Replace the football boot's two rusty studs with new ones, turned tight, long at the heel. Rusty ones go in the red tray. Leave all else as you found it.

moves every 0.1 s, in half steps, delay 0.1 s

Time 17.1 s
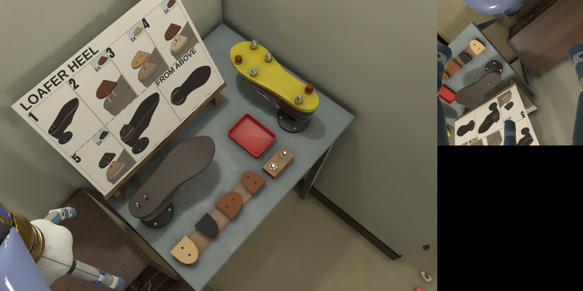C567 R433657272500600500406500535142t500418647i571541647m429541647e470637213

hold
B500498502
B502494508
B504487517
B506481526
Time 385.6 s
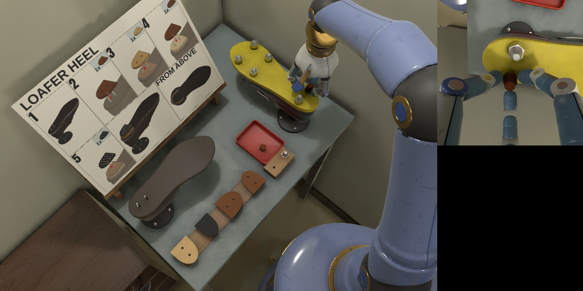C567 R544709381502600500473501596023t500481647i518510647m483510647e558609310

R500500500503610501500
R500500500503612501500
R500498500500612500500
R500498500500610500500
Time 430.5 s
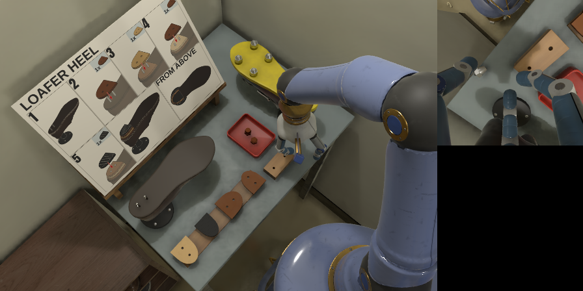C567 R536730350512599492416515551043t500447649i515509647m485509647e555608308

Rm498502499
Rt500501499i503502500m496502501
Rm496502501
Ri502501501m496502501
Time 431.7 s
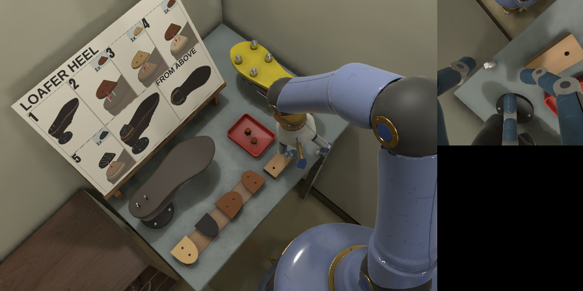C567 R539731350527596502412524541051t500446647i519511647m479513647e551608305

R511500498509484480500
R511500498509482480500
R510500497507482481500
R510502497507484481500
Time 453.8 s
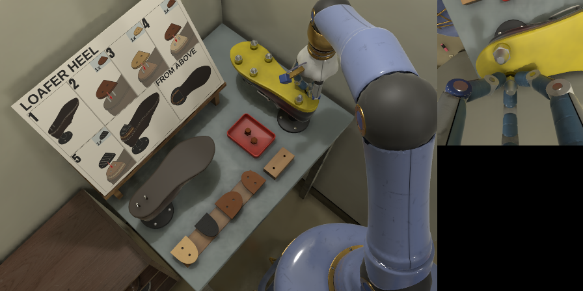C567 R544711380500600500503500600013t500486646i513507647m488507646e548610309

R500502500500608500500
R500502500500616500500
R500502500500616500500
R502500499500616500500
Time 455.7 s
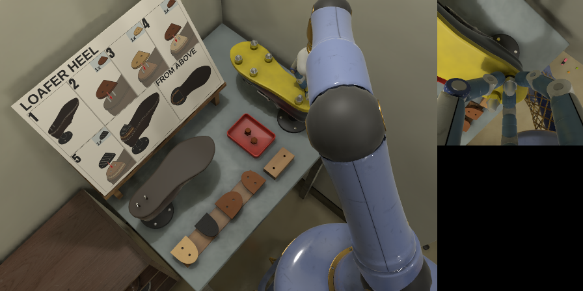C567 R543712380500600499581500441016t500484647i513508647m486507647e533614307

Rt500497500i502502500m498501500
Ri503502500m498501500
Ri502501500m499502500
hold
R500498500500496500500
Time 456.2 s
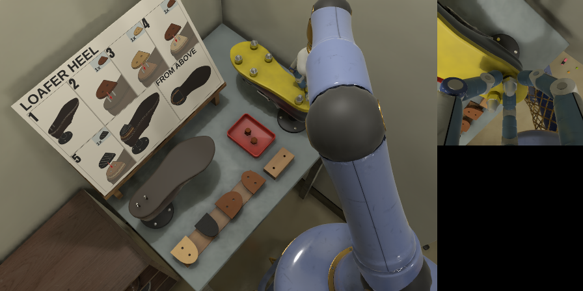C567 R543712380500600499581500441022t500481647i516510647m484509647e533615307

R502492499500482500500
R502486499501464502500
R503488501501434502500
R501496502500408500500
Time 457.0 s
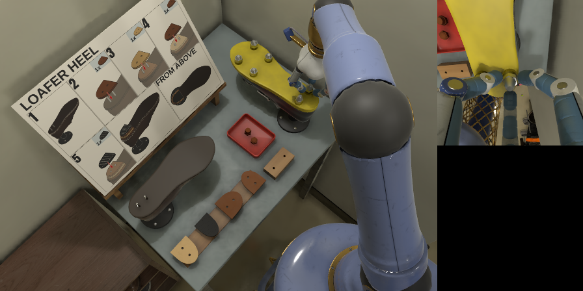C567 R544710380500600500592500539022t500481647i516510647m484509647e541611307

R500500500500392500500
R500500500500392500500
R500500500500392500500
R500500500500394500500
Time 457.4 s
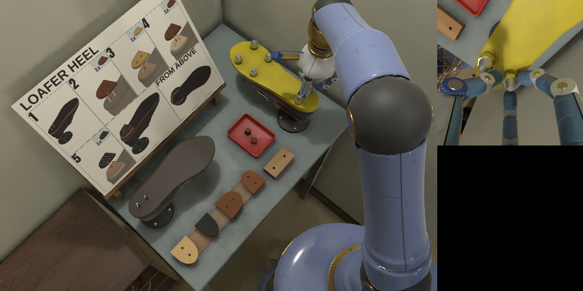C567 R544710380500600500546500589022t500481647i516510647m484509647e545610308

R500498500500394500500
R500498500501392502500
R500500500501392502500
R500502500500396500500
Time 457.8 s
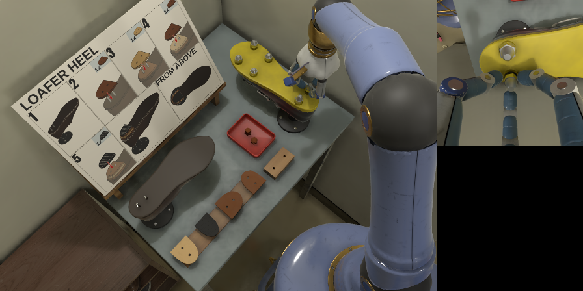C567 R544710380499600500461500592022t500481647i516510647m484509647e551609308

R500508500500420500500
R499512498500446500500
R499510498500472500500
hold
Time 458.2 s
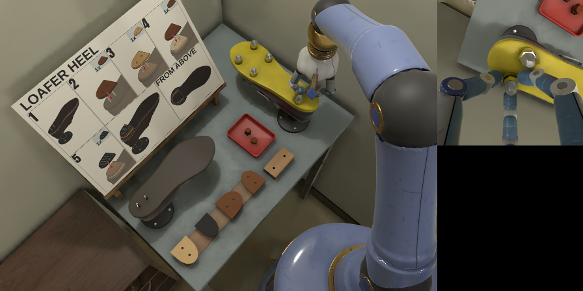C567 R544712380500600500426500567022t500481647i516510647m484509647e552610309

hold
hold
Rt500505500i496497500m504497500
hold
Rt500505500i495497500m504497500
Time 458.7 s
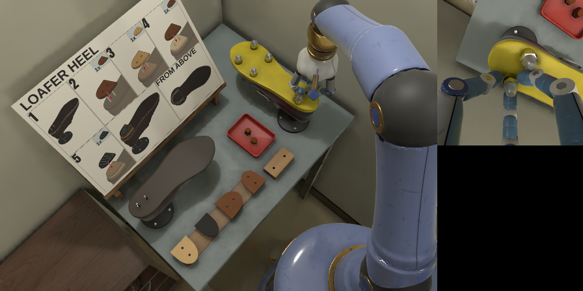C567 R544712380500600500426500567019t500483647i515509647m485508647e552610309

Rt500505500i495497500m501500500
Rt500501499i498499499m503499499
Rt500504497i494497496m507496496
Rt500507496i490494494m511493494
Rt500506497i491495495m509495495
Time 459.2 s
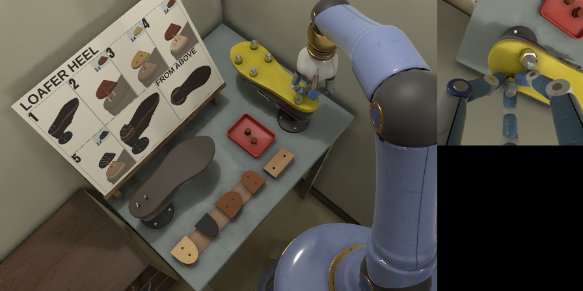C567 R544712380500600500426500567013t500486646i513507647m487507647e552610309

R500500500500518500500
R500500500500552500500
R500498500500584500500m509495496
R500498500500604500500t500506497i490496495m509494495
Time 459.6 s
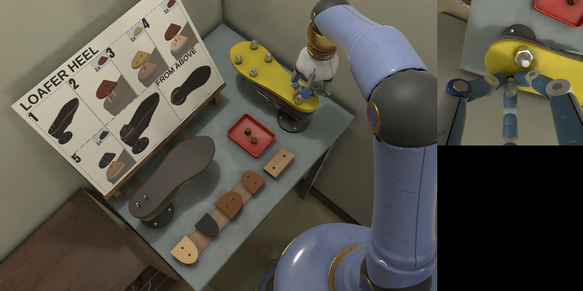C567 R544712380500600500452500588013t500486646i513507647m487508646e551610309

R500500500500614500500t500507497i489495495m510493495
R500500500497616499500t500508496i488495494m511493494
R502500499497616499500
R502500499500616500500
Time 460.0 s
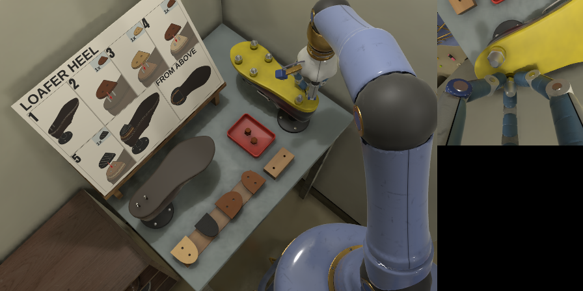C567 R544712380500600499532501595012t500486646i513506646m488507646e546611309

R502500499500616500500
R502500499500616500500
R502498499499616498500
R502498499499616498500
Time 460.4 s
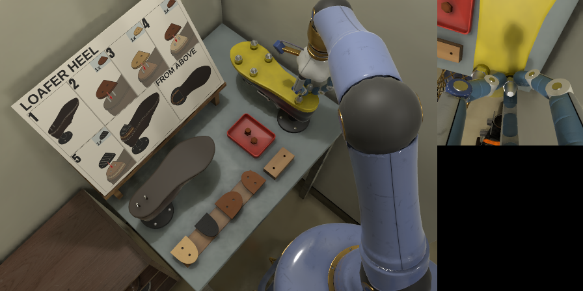C567 R544712380499600500592501540012t500486646i513506647m488507646e541612308

R501500502499616498500
R500500500500616500500i487497494m509493495
R500500500500608500500e465512496
R500500500500598500500
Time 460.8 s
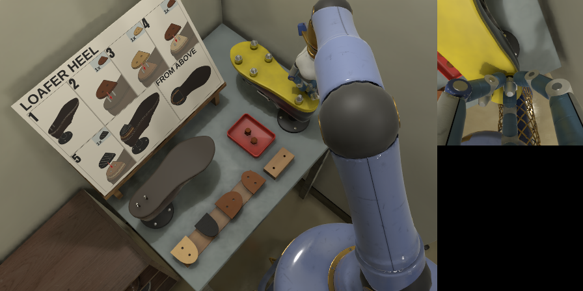C567 R543712380499600500595501469012t500486646i513506646m488507646e537613308

R500500500499572498500
R502500499499536498500
hold
hold
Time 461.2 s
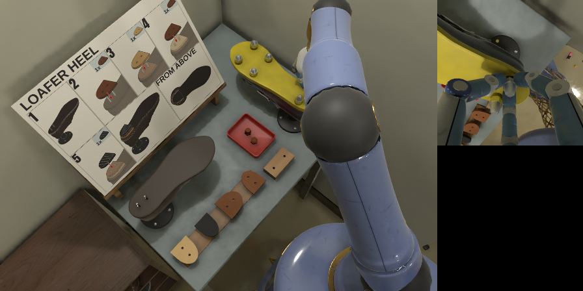C567 R543712380500600500574500432012t500486646i512507646m487506647e531615307

Rt500507497i492497496m508495496
Rt500502499i497499499m503498499
Rt500499500i501500500m499500500
Rt500499500i501501500m499501500
Rt500498500i502501500m498501500
Rt500498500i502502500m498502500
Rt500497500i502502500m498502500
hold
Rt500499500i502501500
Rm499501500
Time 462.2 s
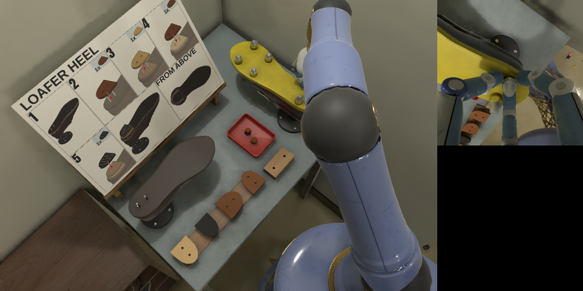C567 R543712380500600499574500433021t500481647i516509647m483508647e531615307

R500498500501498502500i501501500
R500492500501484502500
R499486498500464500500
R499488498500432500500
R500494500500404500500
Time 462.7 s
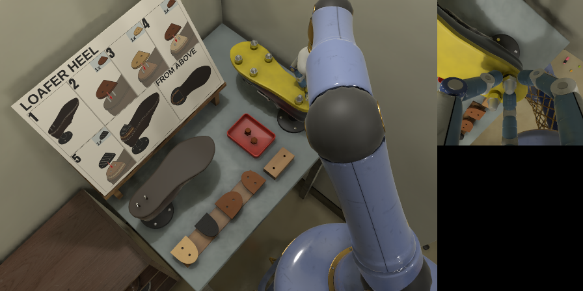C567 R543710379500600500585500447023t500481647i517510647m483509647e534613307

R501498502500390500500
R501498502500388500500
R500500500500388500500
R500500500501388502500
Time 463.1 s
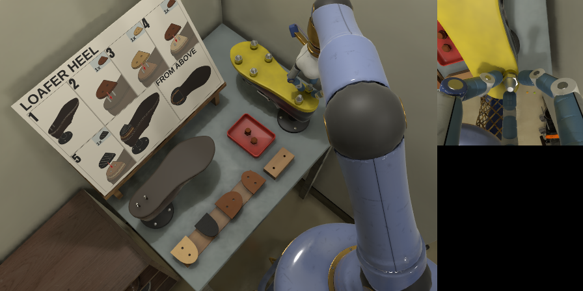C567 R544710380500600499597500523023t500481647i517510647m483509647e540611307

R500500500501388502500
R502498499500388500500
R500500500500388500500
R501500502500388500500
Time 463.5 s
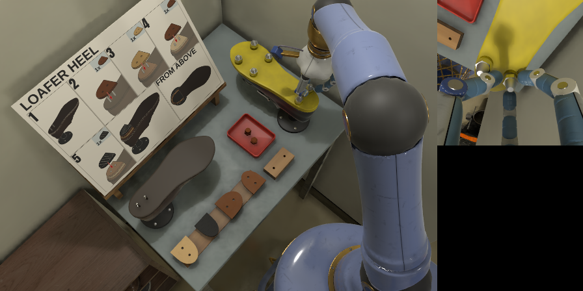C567 R544710380500600500551500586023t500481647i517510647m483509647e545610308

R501500502500386500500
R500498500501388502500
R500498500501388502500
R500500500500392500500
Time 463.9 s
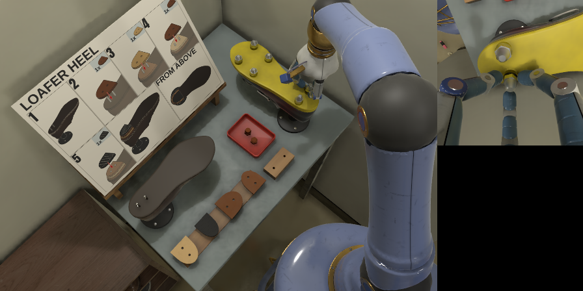C567 R544710380499600500472500596023t500481647i517510647m483509647e550609308

R499508498500416500500
R497516499500446500500
R499512498500474500500
R500504500
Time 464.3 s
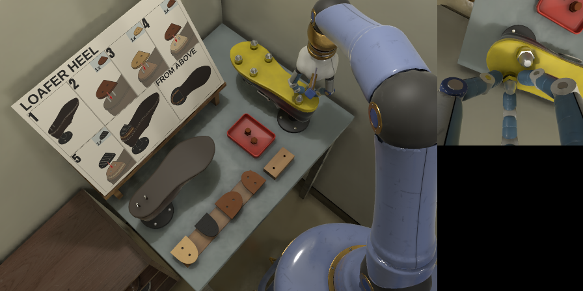C567 R543712380500600500427500568023t500481647i517510647m483509647e552610309

hold
R500500500500500500500
R500500500
Rt500503500i498499500m503499500
Rt500505500i496497500m505498500
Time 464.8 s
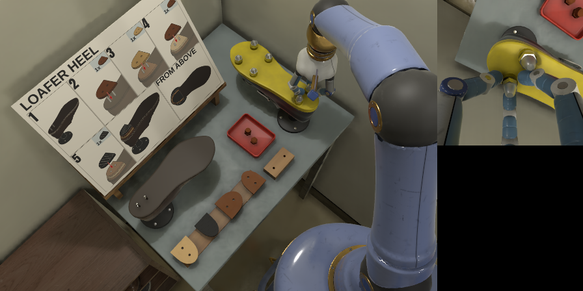C567 R544712380500600500426500567022t500481647i517510647m483509647e552610310

Rt500505500m505498500
Rt500505500i496497500m505497500
R500500500500506500500t500500499i495498500m501500499
R500500500500534500500t500503499i497499499m504498498
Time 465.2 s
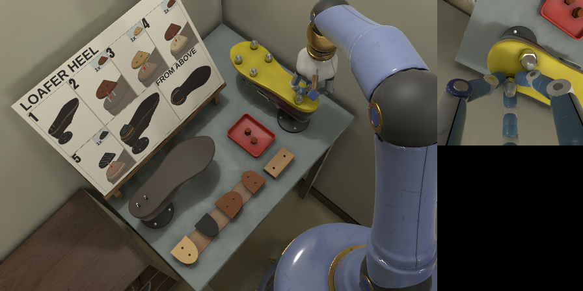C567 R544712380500600500427500568015t500485647i513507647m486508648e552610309

R500500500500568500500t500506497i493496496m508495495
R501500502500596500500t500508497i492496495m510493495
R501500502498610501500i491496495m510492495
R500498500497614499500t500508496i489496494m510492494
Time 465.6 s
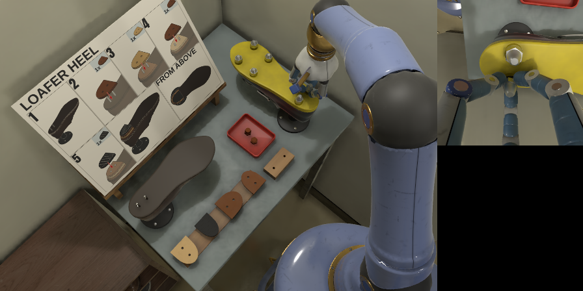C567 R544712380499600500480500598013t500486647i513506647m488508647e549610309

R500500500499616498500t500509496i488496494m510492494
R500500500500616500500
R502500499500616500500
R502500499500616500500
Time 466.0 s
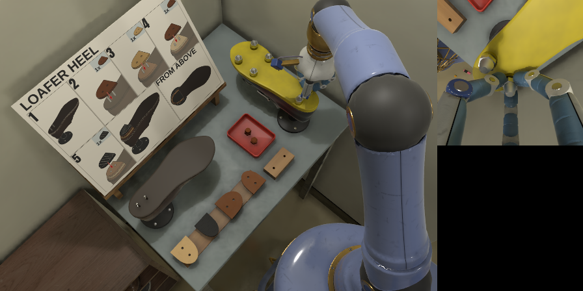C567 R544712380499600500559501581012t500486647i513506646m489508647e544611309

R502500499499616498500i488497494m509491494
R502500499499616498500
R502500499500616500500
R502500499500618500500e465512496
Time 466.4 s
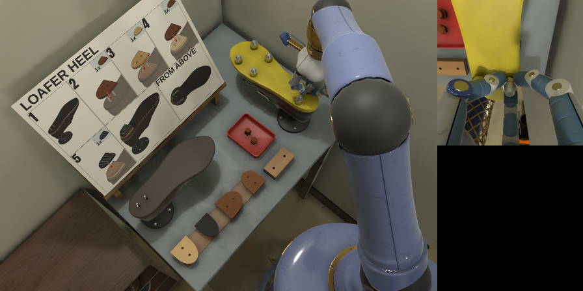C567 R544712380499600500600501510012t500486647i513506646m488508646e539612308

R500500500500614500500m508491494
R500500500499604498500
R500500500499590498500
R500500500500554500500
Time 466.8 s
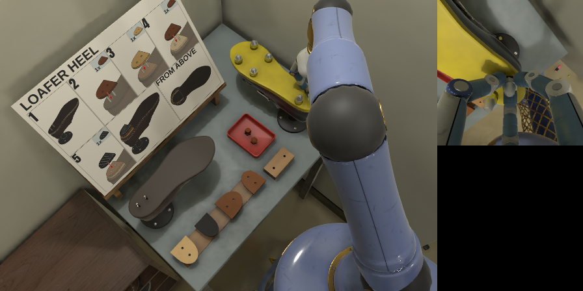C567 R543712380500600499580500440012t500486647i512506646m487507646e532615308

R499500498500520500500
Rt500508496i491497495m508492495
Rt500506497i493498497m506493497
Rt500505497i494498497m505495497
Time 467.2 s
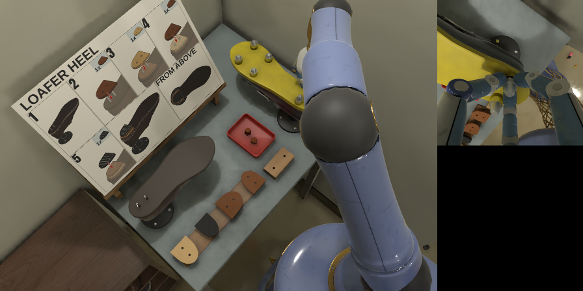C567 R543712380499600500574500433013t500485647i513507646m487507647e531615307

Rt500502499i498499499m502498499
Rt500499500i501500500m500500499
Rt500499500i501501500m499501500
Rt500498500i501501500m498501500
Rt500498500i501501500m497501500
Rt500497500i502502500m497501500
hold
Rt500498500
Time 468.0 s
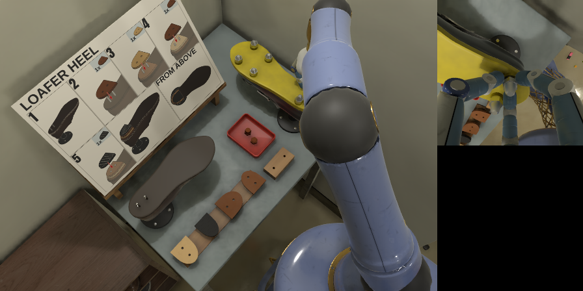C567 R543712380499600500574500433019t500482647i515508646m484508646e531615307

hold
R501498502500498500500m500501500
R502490499500484500500
R502484499500464500500i501500500
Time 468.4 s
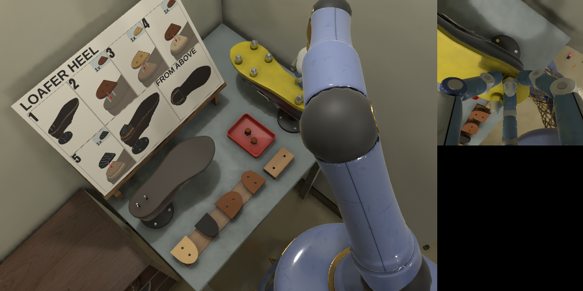C567 R543712380500600499575500434022t500480647i516509646m483509647e531615307

R500488500500432500500
R500496500500404500500
R500498500501390502500
R500498500501388502500
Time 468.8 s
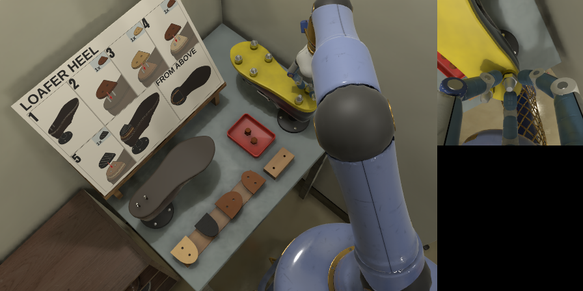C567 R544710380500600499598500482023t500480647i517509647m484510647e535613307

R500500500500386500500
R500500500500386500500
R500500500501388502500
R500500500501388502500
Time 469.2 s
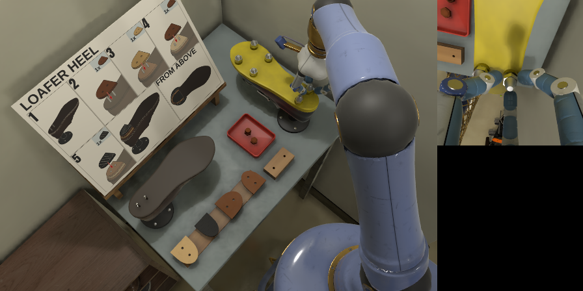C567 R544710380500600500574500567023t500480647i517509647m484510647e543611307

R500500500500388500500
R500500500500388500500
R500500500500388500500
R500498500500388500500
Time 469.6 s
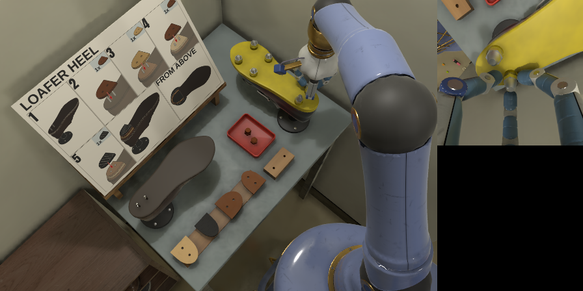C567 R544710380500600500502500600023t500480647i517509647m484510647e548610308

R500498500500388500500
R501500502500392500500
R500508500500416500500
R500514500500446500500
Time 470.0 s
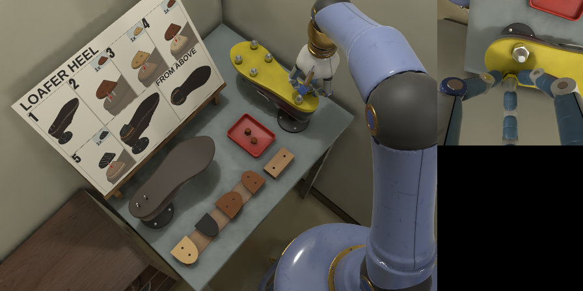C567 R544710381500600500439500579023t500480647i517509647m484510647e551609308

R500512500500474500500
hold
hold
hold
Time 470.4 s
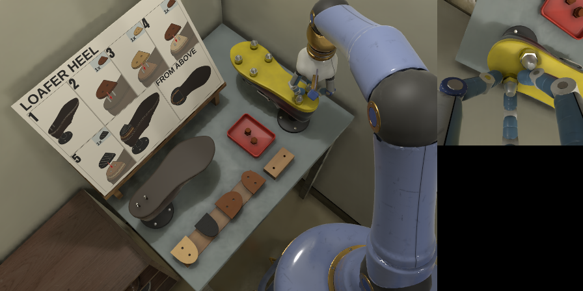C567 R544712381500600500426500567023t500480647i517509647m484510647e552610310

Rt500505500i496498500m504497500
hold
Rt500505500i496498500m504497500
Rt500506500i495498500m505497500
Rt500503498i496498498m504498498
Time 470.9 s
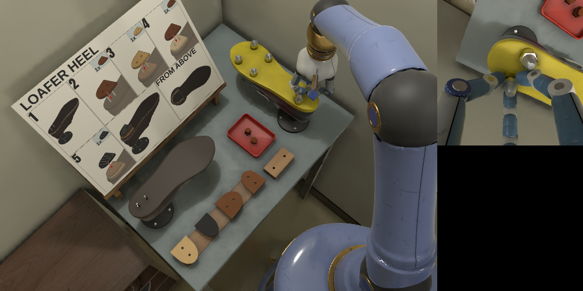C567 R544712381500600500426500567016t500484647i514508647m486508647e552610310

Rt500506497i492496496m508496496
Rt500508495i488493493m512493493
hold
R500500500500518500500i489494494m511494494
R500498500500552500500
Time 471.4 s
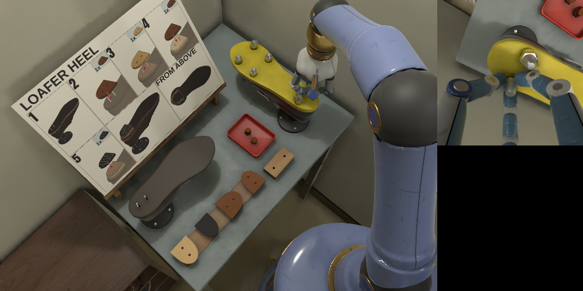C567 R544712381500600500427500568012t500487646i513507646m488507647e552610310

R499498498500584500500m510494494
R502500499500604500500i489495494
R502500499498612501500
R500498500498616501500
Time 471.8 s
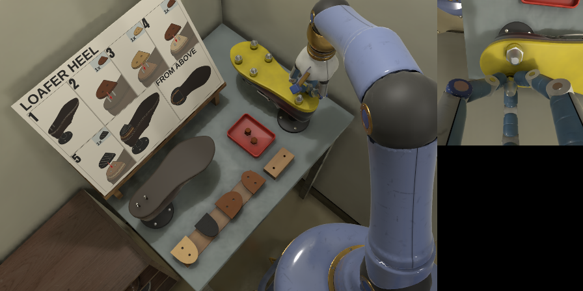C567 R544712380500600500480500598012t500487646i514506646m489508646e548610309

R500498500500616500500i488497494m508492494
R499500498499616498500
R499500498499616498500
R500500500500616500500
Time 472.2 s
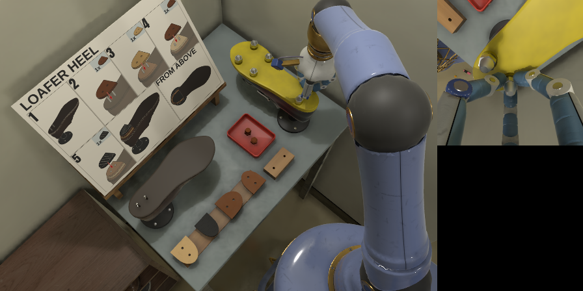C567 R544712380500600499559501581012t500486646i513506646m488507646e543611308

R502500499500616500500
R502500499499616498500i489499496e466510497
R500500500499616498500
R502500499500616500500
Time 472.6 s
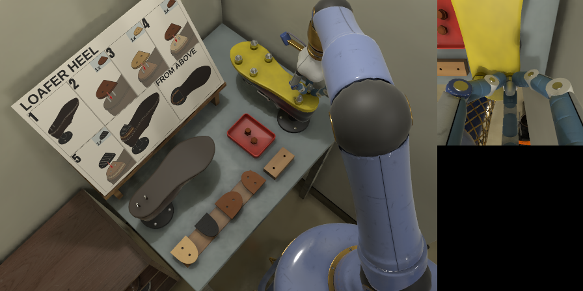C567 R544712380499600500598501520011t500486646i512504645m488507646e539612308

R502500499498610501500i490502496m510493494
R500500500497598499500
R500500500499572498500
R501500497500536500500
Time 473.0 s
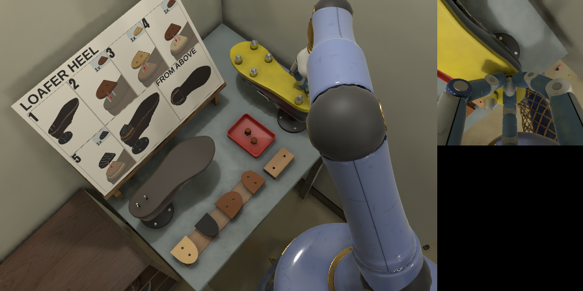C567 R543712380499600499580500440011t500486646i511505645m487506646e531615307

hold
Ri492500497m510493494
hold
Rt500504498i496500499m505496497
Rt500499500i499500500m500500501
Ri501501500m499501500
R500500500t500499500i502501500m498501500
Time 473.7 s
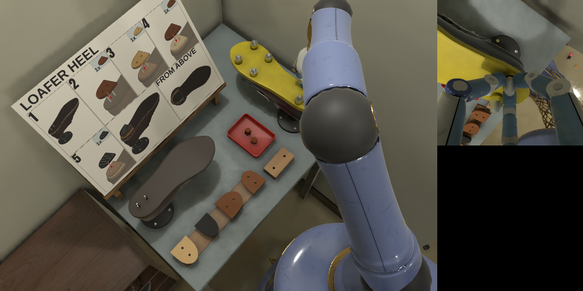C567 R543712380499600500574500433014t500484647i512506645m486507646e531615307

Rt500498500i502502500m498501499
Ri502502500m498501500
Ri501501500
Rt500498500i501501501m498501500
R500494500500492500500i502501501m499501500
R500488500500476500500m499501500
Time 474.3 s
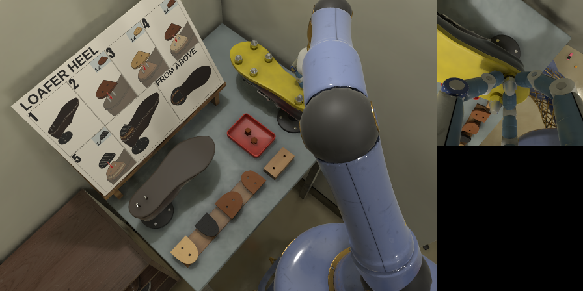C567 R543712380499600500575500433019t500482647i514508645m484508646e531615307

R500488500500448500500t500499500i502501501
R500494500500416500500i502501501m499501500
R501498502500396500500
R500498500500390500500
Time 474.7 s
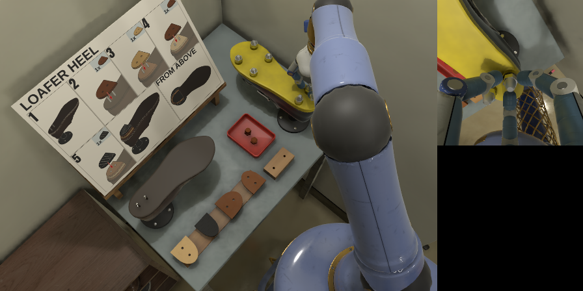C567 R543710380500600499598500482022t500481647i516509646m483509646e536613307

R500498500501388502500
R500498500501386502500
R500498500501386502500
R500500500500388500500
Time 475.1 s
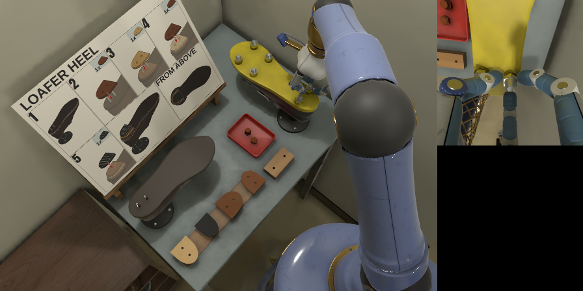C567 R544710380500600500581501559023t500481647i517509646m483509646e542611307

R500500500500388500500
R500500500500388500500
R500500500501386502500
R500498500501386502500
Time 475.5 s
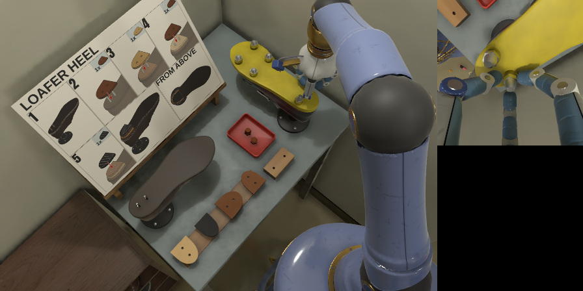C567 R544710380500600500522500598023t500481647i517509646m483509646e546610308

R500498500500388500500
R500498500500388500500
R501504502500404500500
R501510502500430500500
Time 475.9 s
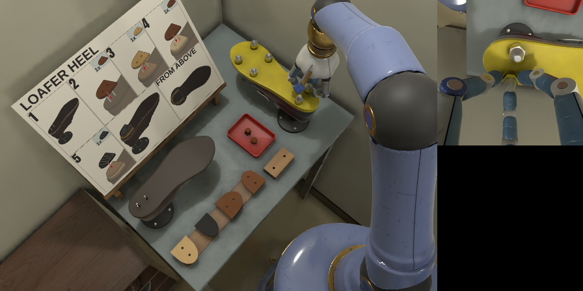C567 R544710381500600500439500579023t500481647i517509646m483509646e551609309

R500510500500460500500
hold
R500500500500496500500
R500500500
